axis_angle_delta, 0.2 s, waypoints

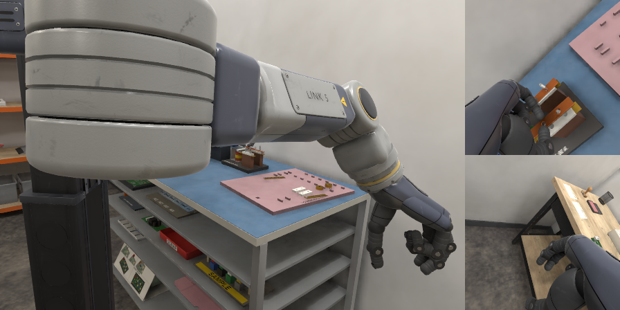R 492 -240 175, 1 0 -100, 100 0 1, 49, tips 15 14 125, 24 79 126, 6 78 125, -10 40 66, -21 40 60. L 285 749 103, -9 -3 -100, -82 -56 9, 3, tips 17 -33 107, 18 -59 108, 6 -45 63, -10 -43 56, -22 -41 51. Base. Camera 251 -658 428, -2 97 -25, 100 3 4

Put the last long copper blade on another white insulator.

right position: 0.0 0.0 0.0; gripper: 4.9; thumb: 0.0 0.0 0.0; middle: 0.0 -0.1 0.0; ring: 0.0 0.0 0.0; little: 0.0 0.0 -0.1
left position: 0.0 0.0 0.0; rotation: 0.63 -0.28 0.73 0.3; gripper: 0.0; thumb: 0.1 -1.0 -0.5; index: 0.2 1.0 -0.6; middle: 0.0 0.0 0.0; ring: 0.0 0.0 0.0; little: 0.0 0.0 0.0
base: 0.0 0.0 0.0
